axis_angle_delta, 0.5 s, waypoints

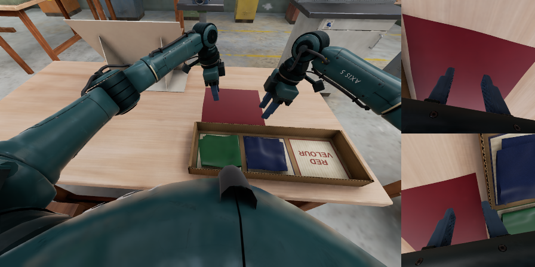R 521 -136 80, -3 19 -98, -100 -8 1, 44. L 603 38 66, 2 -24 -97, 100 9 0, 44. Base. Head 10 52. Camera 103 13 441, 61 11 -79, 17 -98 0

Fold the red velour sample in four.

right position: 9.2 2.9 -3.6; rotation: -0.97 -0.21 0.09 5.0
left position: -0.1 0.1 -1.9; rotation: 0.99 0.15 0.00 1.1
base: 0.0 0.0 0.0
head: -0.1 0.0
